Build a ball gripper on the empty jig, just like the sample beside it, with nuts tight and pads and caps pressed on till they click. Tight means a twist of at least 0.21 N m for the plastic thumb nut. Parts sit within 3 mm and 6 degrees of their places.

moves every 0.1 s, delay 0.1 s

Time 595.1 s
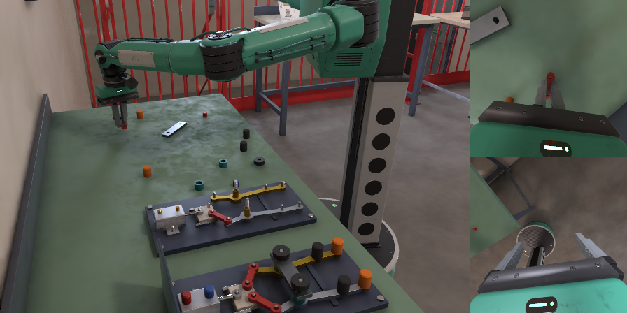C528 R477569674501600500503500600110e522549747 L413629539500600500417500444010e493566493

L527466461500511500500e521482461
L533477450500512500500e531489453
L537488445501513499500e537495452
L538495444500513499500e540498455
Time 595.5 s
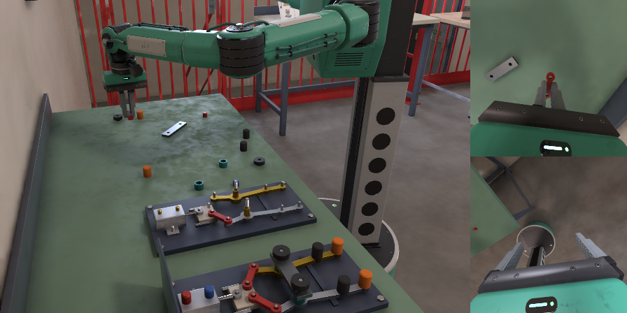C528 R477569674501600500503500600110e522549747 L425616522499600500409499458010e503559476

L538499445500513499500e541498459
L538500446500513499500
L538499446500513500500
L537499447500513500500
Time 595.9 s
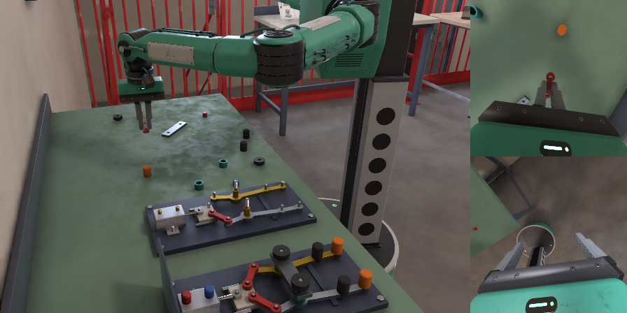C528 R477569674501600500503500600110e522550747 L441616499500600500403500477010e522558457

L539500445500513499500
L539500445500512499500
L539499445500512500500e548495479
L538498445499513500500
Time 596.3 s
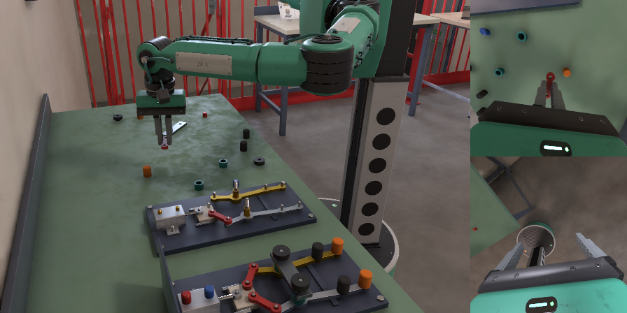C528 R477569674501600500503500600110e522549747 L460616472500600501400500498010e549557443

L538497446499513500500
L537498448500512500500
L538499448500512500500
L538502449500513500500
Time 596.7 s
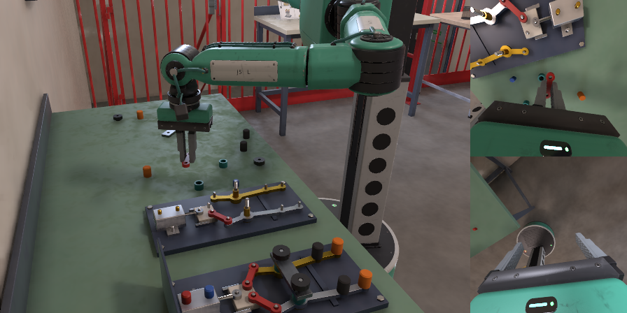C528 R477569674501600500503500600110e522549747 L474616452500600500401500515010e564556439

L531509458499511500500
L523517469499508500500
L512520484
L504519495
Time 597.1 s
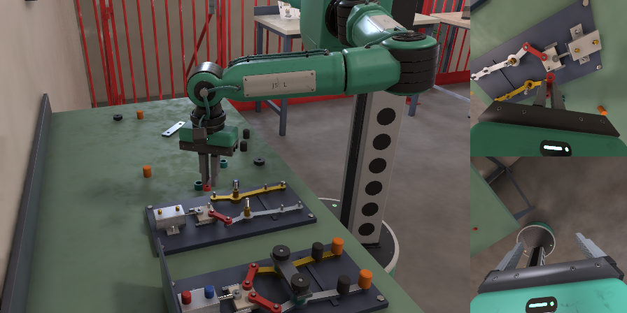C528 R477569674500600500503500600110e522549747 L486621435500600500404500529010e578555437

L500511500
L501502501500500500500
L501498501
hold
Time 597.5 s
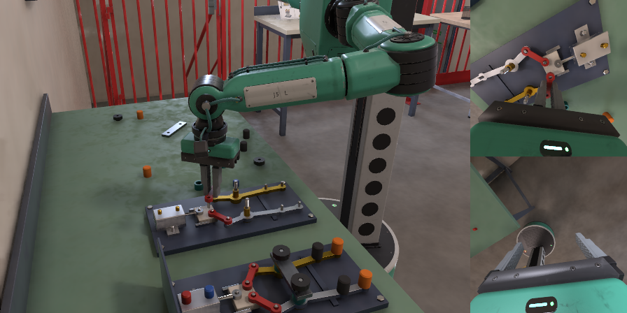C528 R477569674501600500503500600110e522549747 L486625435500600500404500529010e579556437

hold
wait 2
L500498503
hold
hold
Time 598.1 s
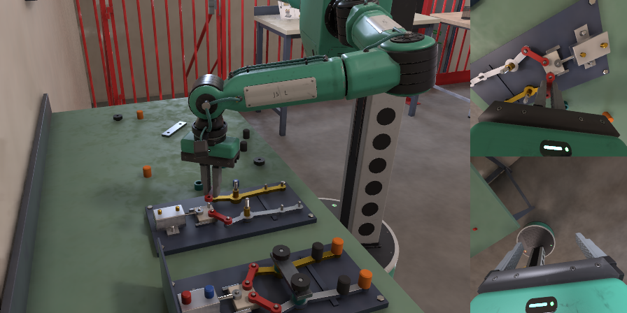C528 R477569674501600500503500600110e522549747 L486625435500600500404500529010e579556437

hold
L501501500500498500500
L501502499500496500500
L501502499
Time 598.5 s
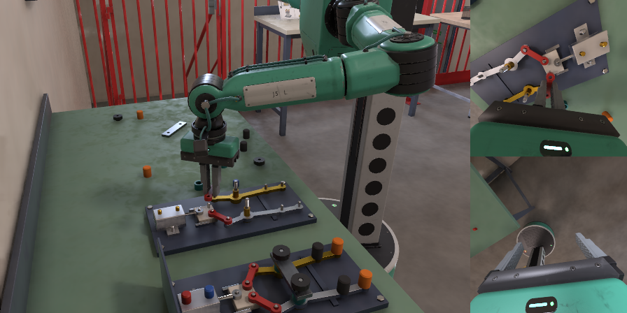C528 R477569674501600500503500600110e522549747 L486625435500600500404500528010e578556437

L501502500
L501502501
L501501502
L501501501
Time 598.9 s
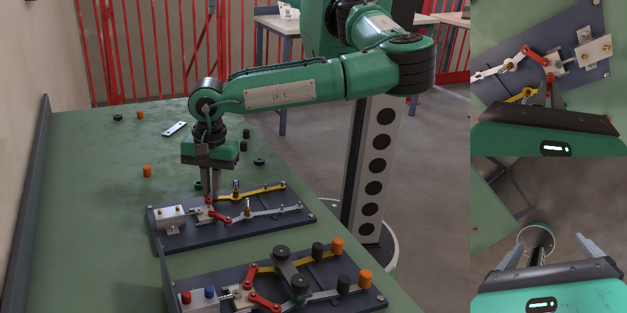C528 R477569674501600500503500600110e522549747 L486627435500600500403500526010e578556437

L501500499
L501500499
L502501501
L501503501
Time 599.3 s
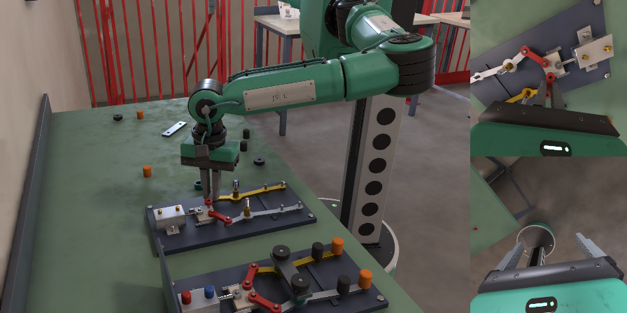C528 R477569674501600500503500600110e522549747 L486628435500600500403500526010e578556437

L500504500
L500504500
L501504501
L501502501
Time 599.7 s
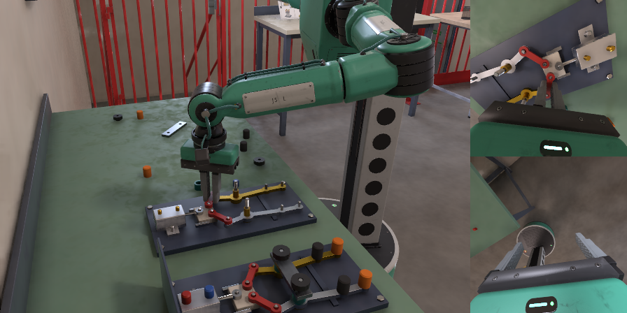C528 R477569674501600500503500600110e522549747 L486630435500600500403500526010e578556437

hold
hold
L501499500500500500515
L501499500500500500508
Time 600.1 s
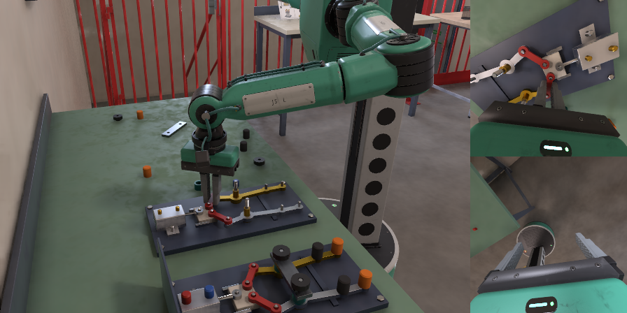C528 R477569674501600500503500600110e522549747 L486630435500600500403500526010e578556437

L501499501
hold
L501493501
L502482502
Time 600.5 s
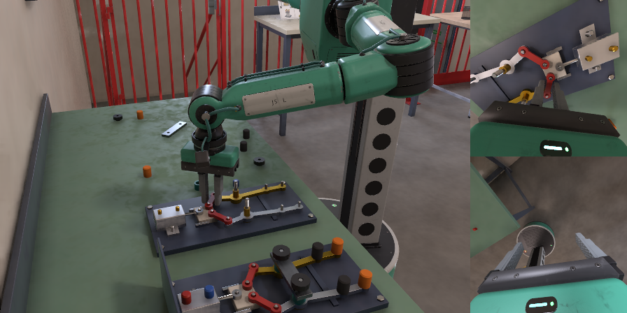C528 R477569674501600500503500600110e522549747 L486630435500600500403500526018e578556437

L499472509500500500526
L494466520
L489471533
L484485546
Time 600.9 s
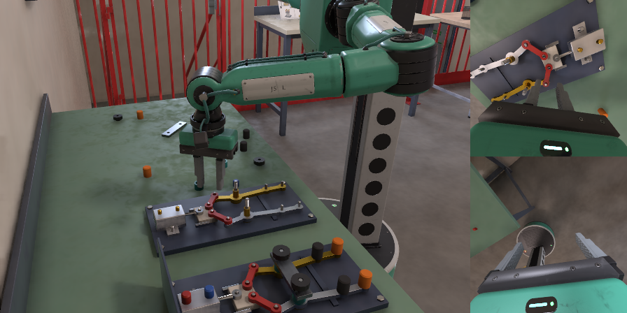C528 R477569674500600500503500600110e522549747 L485620439500600500403500526043e578555437

Re500500499 L484503546e475501503
L488518537
L493525523
L499526511
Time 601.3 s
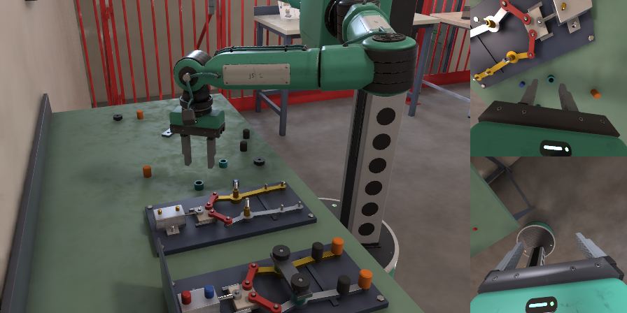C528 R477569674501600500503500600110e522549747 L478620456500600500403500526044e569556438

L500518503
L501507500
L501501501
hold
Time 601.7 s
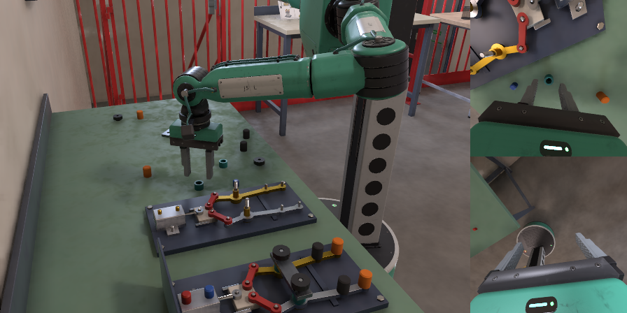C528 R477569674501600500503500600110e522549747 L477628459500600500403500526044e567558438

hold
L501504500
L501510500
L501513500
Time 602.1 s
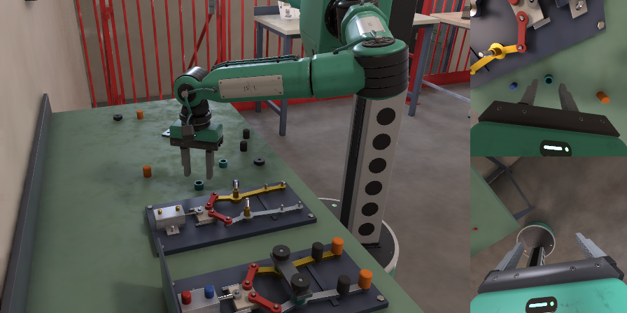C528 R477569674501600500503500600110e522549747 L477630459500600500403500526044e567558438

L501513500
L501510500
L501506500499500501460
L501501500499500501460
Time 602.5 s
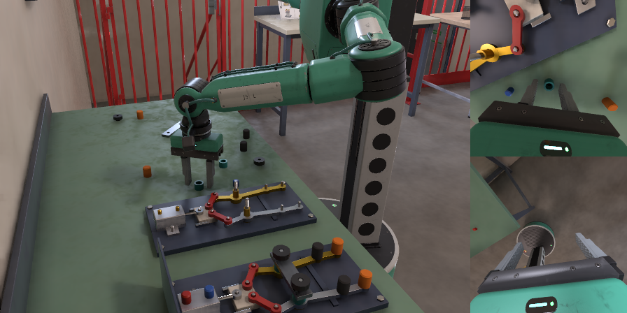C528 R477569674501600500503500600110e522549747 L477635459500600500403500526044e566559439

L501499500500500500461
hold
L500497501
L501489500
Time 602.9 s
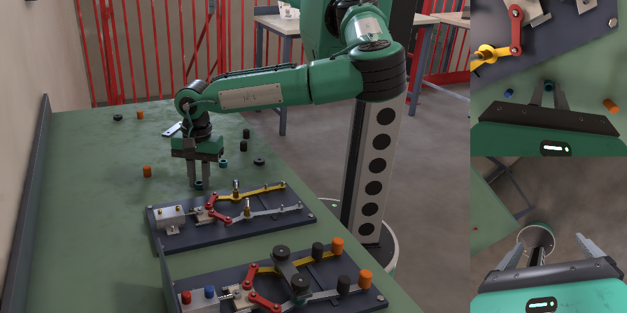C528 R477569674501600500503500600110e522549747 L477635459500600500403500526021e566559439

L502478499
L506465495
L510457490
L519460478
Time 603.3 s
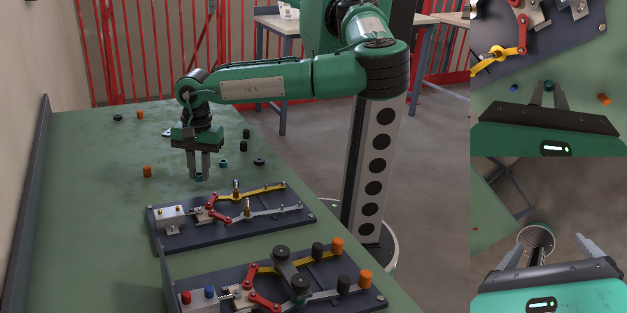C528 R477569674501600500503500600110e522549747 L479624457500600500403500526021e571557438

L527470467
L532482460
L535492456
L536497456
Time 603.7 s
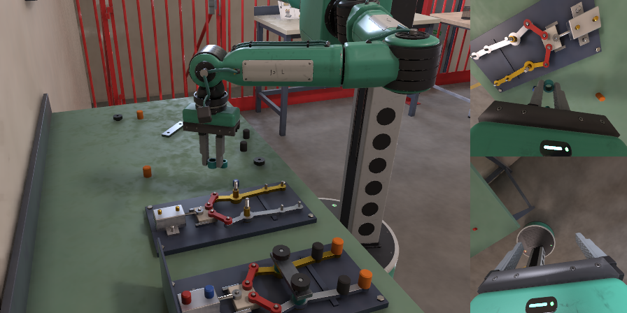C528 R477569674501600500503500600110e522549747 L488614445500600500403500526021e581554437

L533499461e529499501
L527501467e522501501
L520504475e515500501
L511509486e506499500
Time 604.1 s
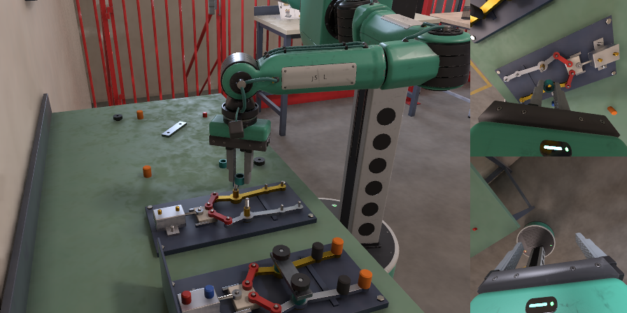C528 R477569674501600500503500600110e522550747 L502614428500600500403500526021e595553438

L503512495e499500499
L500508500e497501500
hold
L501499502
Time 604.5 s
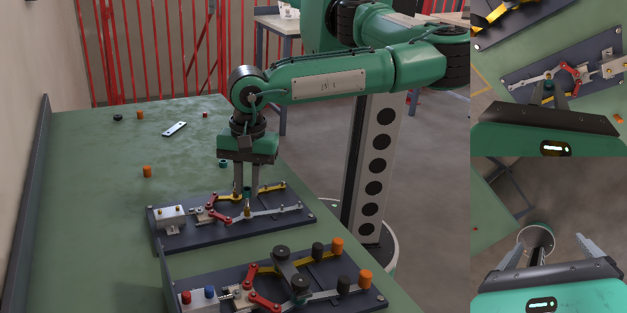C528 R477569674501600500503500600110e522549747 L505618424500600500403500526021e597553438

hold
hold
hold
L501501501
L501503501
